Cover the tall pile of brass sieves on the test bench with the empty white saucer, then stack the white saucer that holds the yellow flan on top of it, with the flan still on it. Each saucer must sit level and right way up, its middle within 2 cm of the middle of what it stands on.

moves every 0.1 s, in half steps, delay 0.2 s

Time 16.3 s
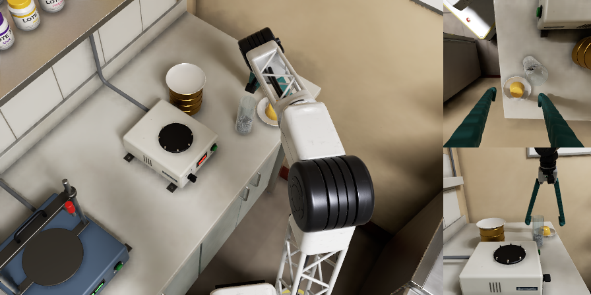C558 R565828497527592530426500567161e558691345

hold
R503518506
R506538511500498500488
R509548514500496500500
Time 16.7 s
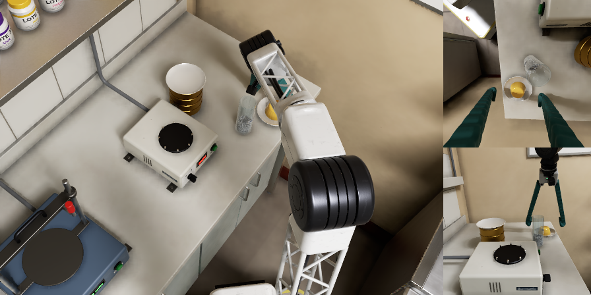C558 R566830497527591530426500567161e558691346

R507544510
R504534507500498500500
R502524504
R501512501
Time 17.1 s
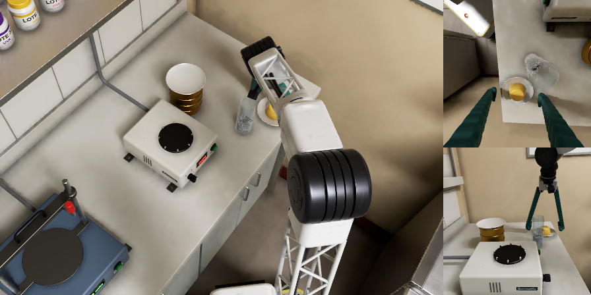C558 R567839500527591530425500566154e558693351

R501506499
hold
R500500500
R500500500500500500460
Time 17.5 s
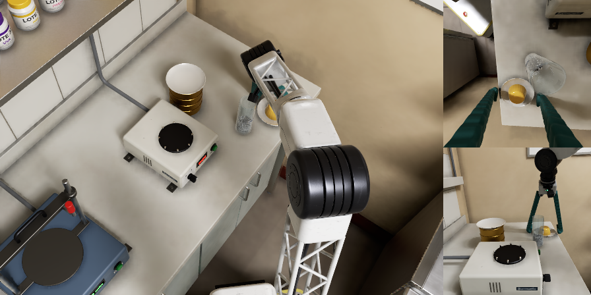C558 R567841500527591530425500566149e558693351

R500500500500500500460
R500500500500500500460
hold
R500500500500500500464
hold
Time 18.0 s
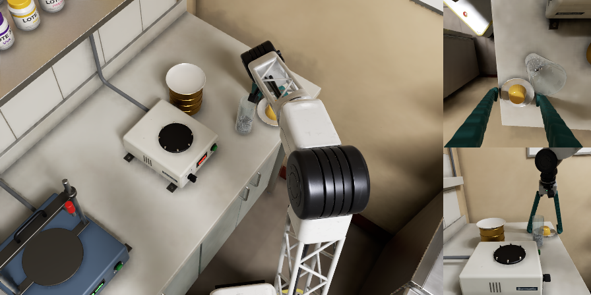C558 R567841500527591530425500566138e558693352

hold
hold
hold
hold
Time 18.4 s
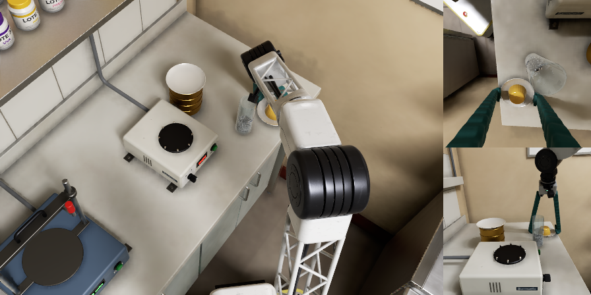C558 R567841500527591531425500566126e558693352

hold
hold
R500480500
R500458503
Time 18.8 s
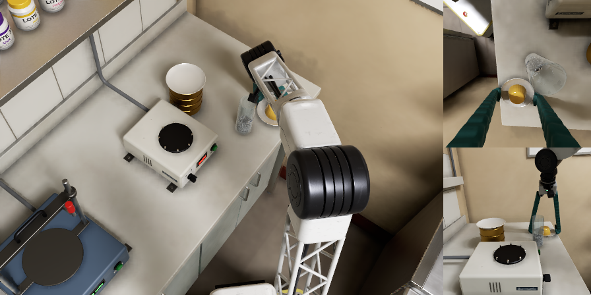C558 R567841500527591530425500566125e558693352

R497436503
R495422506500498500500
R487408505500494500500
R480400506500490500500
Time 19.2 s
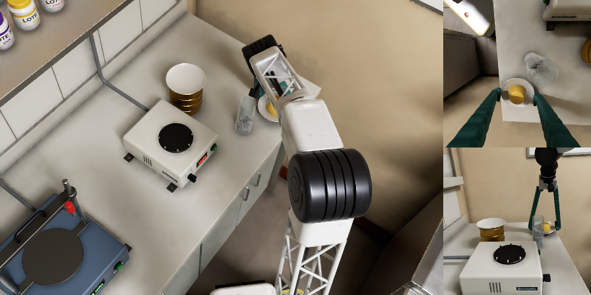C558 R567831500526591531424500566125e558692348

R471400508500484500500
R461406510500478500500
R445414512501474499500
R434422512501472499500
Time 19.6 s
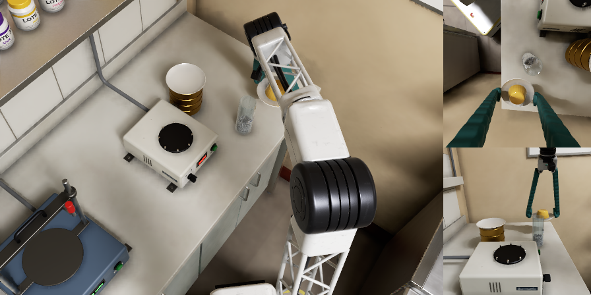C558 R561808502523592533417500556125e559691342

R420438512501470501500
R410454511500466503500
R403468513500466503500
R398482512500466503500
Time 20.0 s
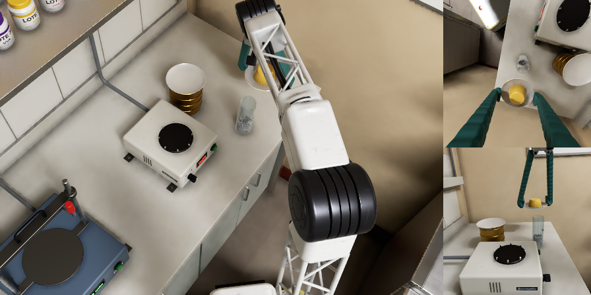C558 R547795504517591537408501540125e557690340

R397496510500466503500
R395504506500468503500
R397512505502472504500
R397518505500476506500
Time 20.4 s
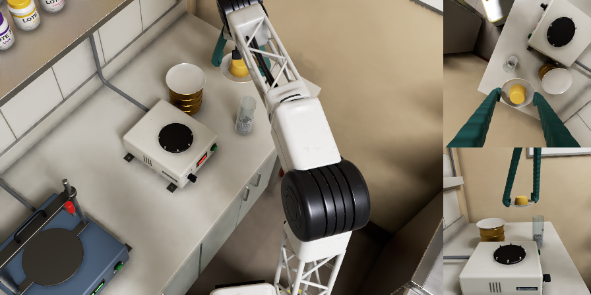C558 R522792507507591540401502514125e554691342

R400522502499480504500
R401526500499484504500
R411522499500490503500
R425518495
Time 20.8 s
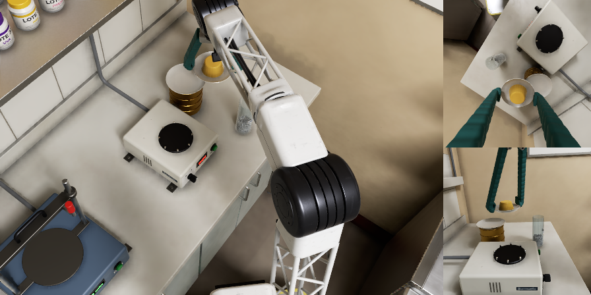C558 R503796507502591540400502500125e549692346

R442514495
R460508493
R480502495
R496500499500498503500
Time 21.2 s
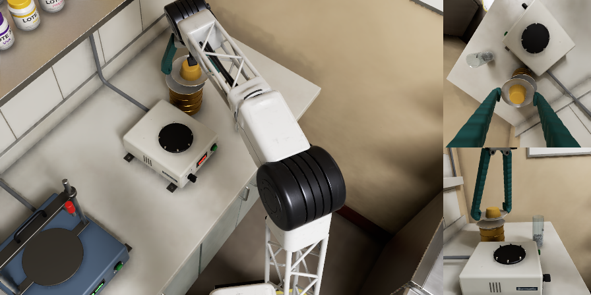C558 R488800506500591541400501498125e544693349

hold
R500498500
hold
R500500500
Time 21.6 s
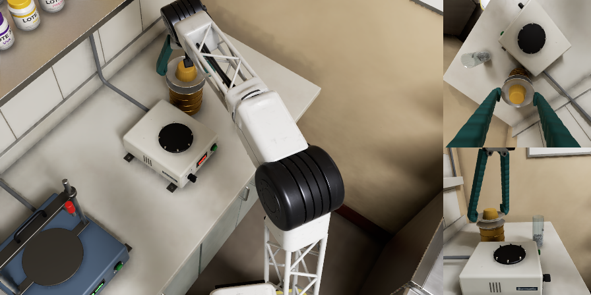C558 R487800506498591541400500497125e545693348

R500512500
R501524499
R500528497
R500522497
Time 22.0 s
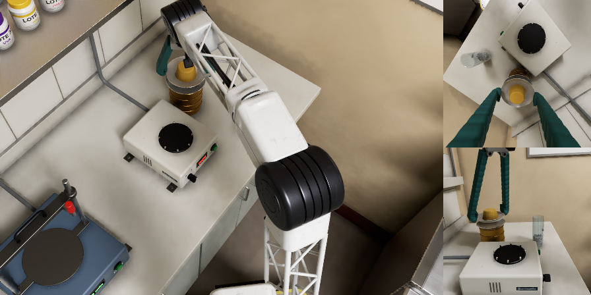C558 R486802506499591541400500497125e545693348

R500516500
R501510499
R501504499
R500500500500500500530
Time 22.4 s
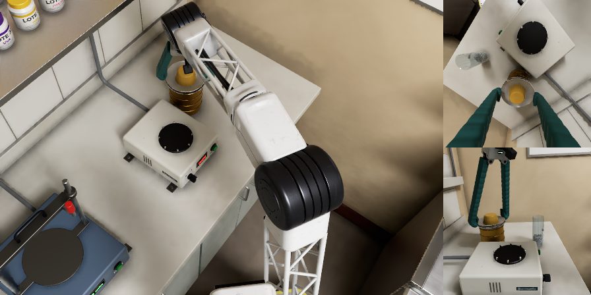C558 R486807506499591541400500497125e545693349

hold
R500500500
hold
hold
